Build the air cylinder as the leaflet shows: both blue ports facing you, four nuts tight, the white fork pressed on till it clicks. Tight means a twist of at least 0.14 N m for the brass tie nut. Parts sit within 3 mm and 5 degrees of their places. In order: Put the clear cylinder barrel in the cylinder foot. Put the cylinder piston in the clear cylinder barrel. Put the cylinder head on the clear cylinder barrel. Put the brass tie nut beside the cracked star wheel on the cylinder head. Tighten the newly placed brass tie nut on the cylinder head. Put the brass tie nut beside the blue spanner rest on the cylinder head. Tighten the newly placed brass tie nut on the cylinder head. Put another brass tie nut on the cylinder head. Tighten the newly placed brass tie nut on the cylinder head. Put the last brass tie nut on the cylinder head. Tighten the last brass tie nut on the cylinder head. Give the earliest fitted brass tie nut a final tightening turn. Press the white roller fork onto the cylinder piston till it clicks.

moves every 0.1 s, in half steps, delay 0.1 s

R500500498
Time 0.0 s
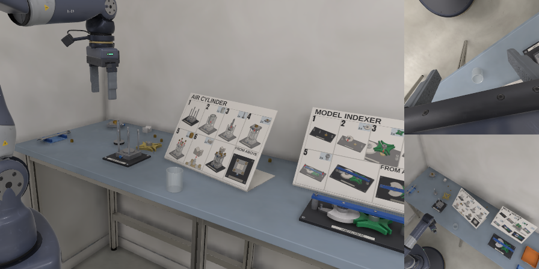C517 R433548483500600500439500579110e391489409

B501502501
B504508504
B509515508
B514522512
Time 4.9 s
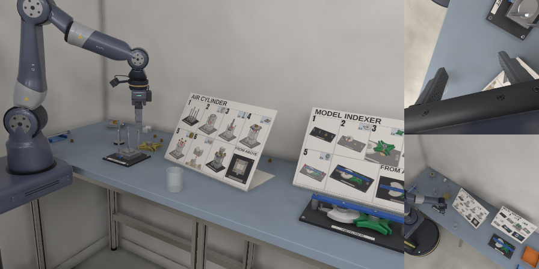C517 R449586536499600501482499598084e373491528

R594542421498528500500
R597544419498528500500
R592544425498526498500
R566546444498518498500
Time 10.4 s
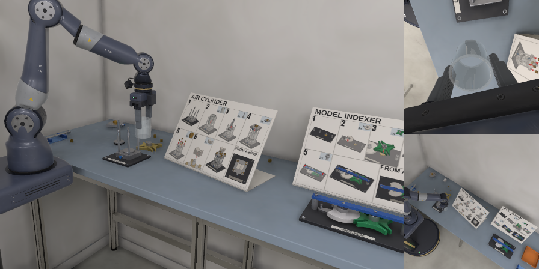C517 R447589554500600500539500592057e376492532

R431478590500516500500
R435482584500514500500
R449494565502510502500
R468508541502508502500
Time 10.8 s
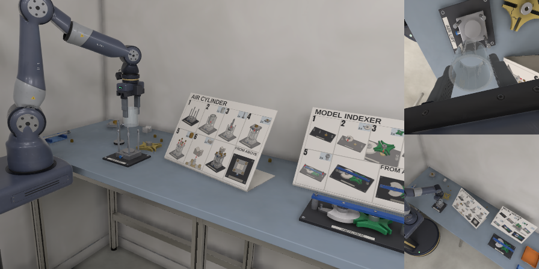C517 R432585573501600499549500587057e367491534

R486514519
R497510506
R502504500
hold
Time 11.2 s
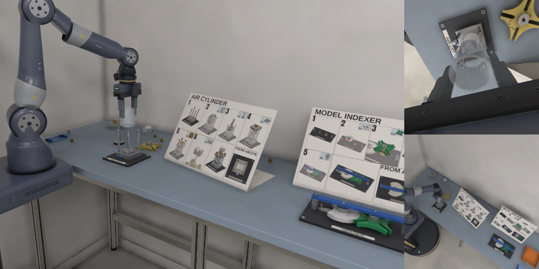C517 R429587577500600500552500586057e367491535

R500500500
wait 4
R500500498
hold
hold
R502524498
R502548496500502500500
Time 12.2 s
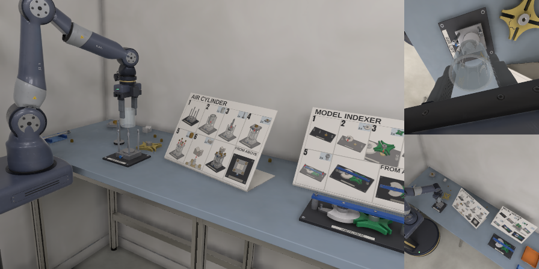C517 R429588577500600500552500586057e367491535

R500564496
R500570498
R500570500
R500568500
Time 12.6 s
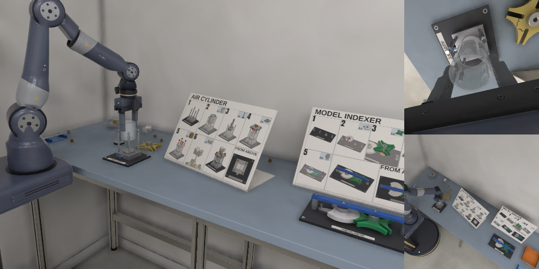C517 R430603576500600500552500585057e373492539

R500548500
R500532498
R500522498
R498518500
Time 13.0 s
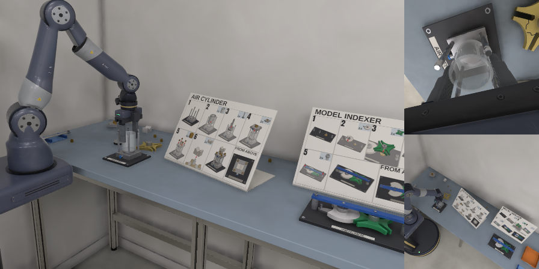C517 R430613576500600500552500585057e379495544

R498510500
R500506498500500498519
hold
hold
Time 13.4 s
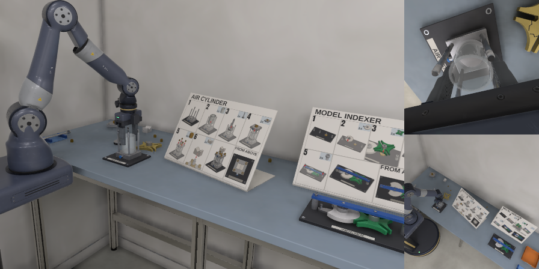C517 R430615576500600500552500585058e381495545

hold
hold
hold
R500466500
R500432500500498500500
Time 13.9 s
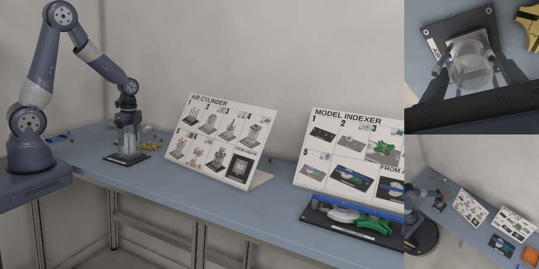C517 R430615576500600500552500585076e381495545

R495404506500492500500
R490396517500480500500
R478422544500452500500
R467460569500426502469
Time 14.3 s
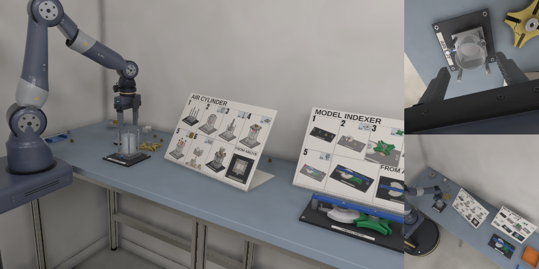C517 R429599577501600500548500588076e370492538

R462486581500414502500
R460496580500412500500
R460500578500412500500
R462502579500412502500
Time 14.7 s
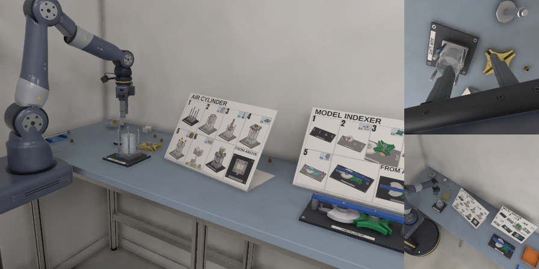C517 R421591595501600500485500599055e369492542

R462502581502412502500
R460502578502416500500
R470514557502436500500
R482528536500458500500
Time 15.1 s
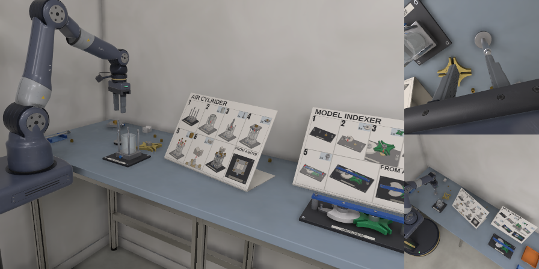C517 R412591613500600500427501568045e370494551

R492524517500478500500
R497512506
R500504498
hold
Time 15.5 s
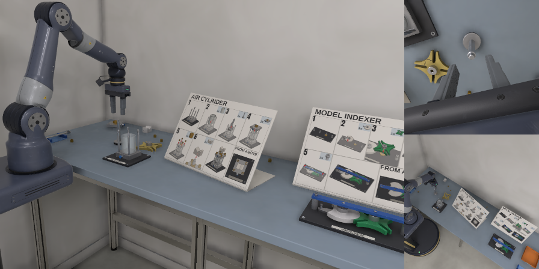C517 R410596618501600500414501552045e371496556

hold
hold
hold
R500522498
R502544500
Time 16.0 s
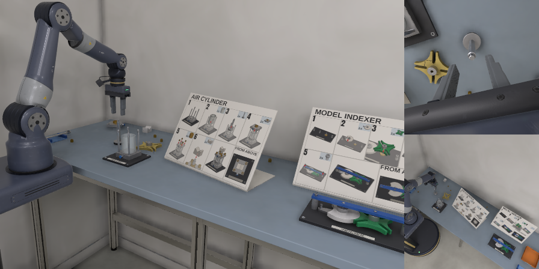C517 R410597618501600500415501552045e371496556

R502550500
R500546498
R500540498
R500534500502500500462
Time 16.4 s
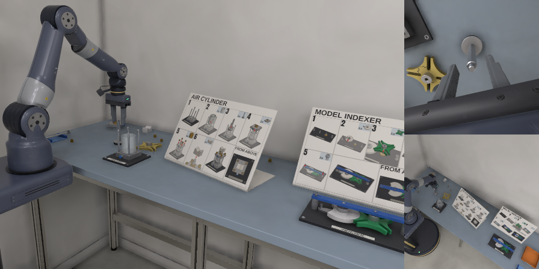C517 R410606618500600500415501552045e374498560

R500522498
R500508498
hold
hold
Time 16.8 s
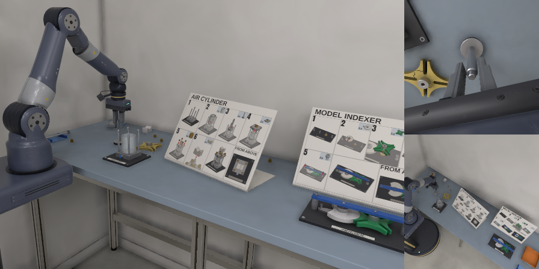C517 R410612618500600500415500552018e375500562

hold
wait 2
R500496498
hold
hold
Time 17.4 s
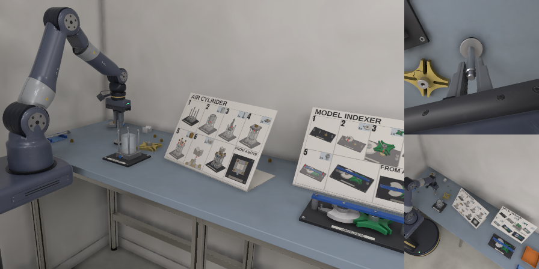C517 R410611618500600500415500552015e375500562

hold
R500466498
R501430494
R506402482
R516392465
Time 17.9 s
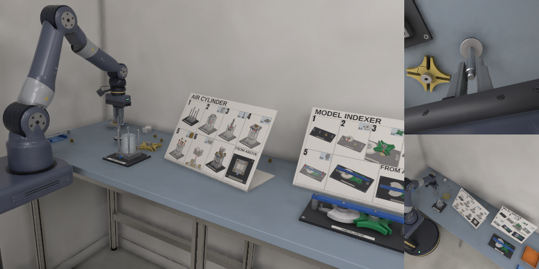C517 R410604618500600501415500552016e373497559

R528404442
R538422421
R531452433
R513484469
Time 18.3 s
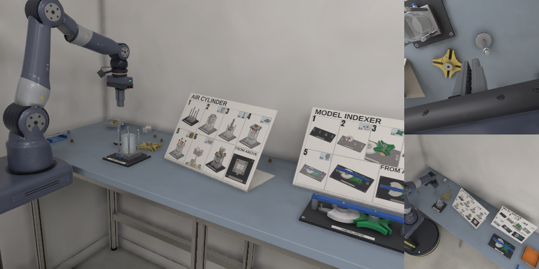C517 R416583606500600501415500552005e367492544

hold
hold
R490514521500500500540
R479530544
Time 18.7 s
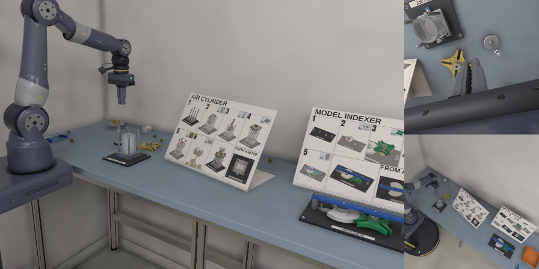C517 R417581602500600501415500552005e367492542

R472544561
R469550565500502500500
R477550548
R488544523500500500500
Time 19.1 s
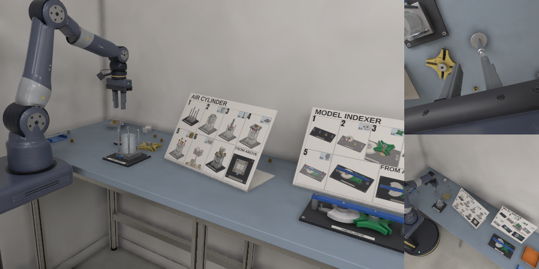C517 R413588613500600500415500552032e370494551

R495528508
R498512500
R500504498
hold
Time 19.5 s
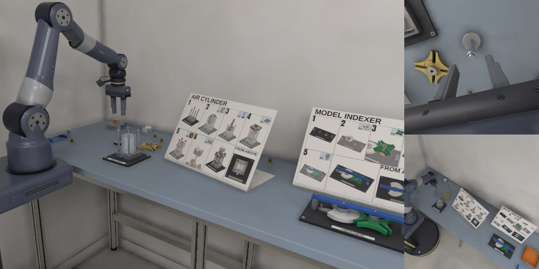C517 R410596618500600500415500553045e371496556

hold
hold
R500520498
R498540498500500502500
R498548498
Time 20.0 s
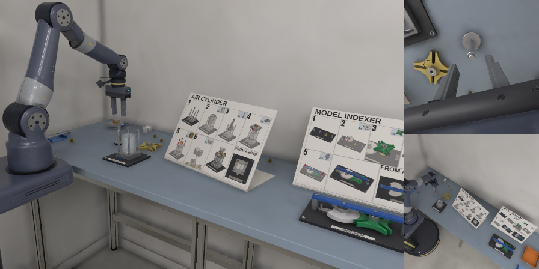C517 R410598618500600500415500553045e372497557

R500544498
R500540498
R500534498500500500463
R500520498
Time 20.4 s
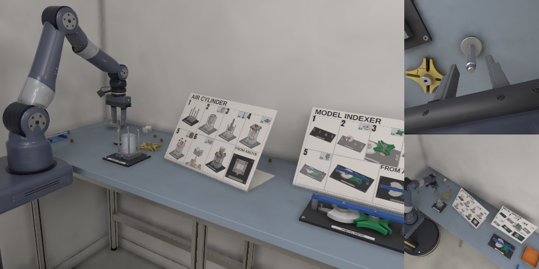C517 R410607618499600500415500553045e375499561

R500506498
hold
hold
hold
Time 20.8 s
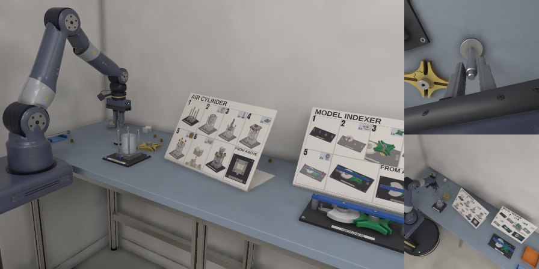C517 R410611618499600500415500553017e375500563

hold
hold
hold
R500466498
R502430496
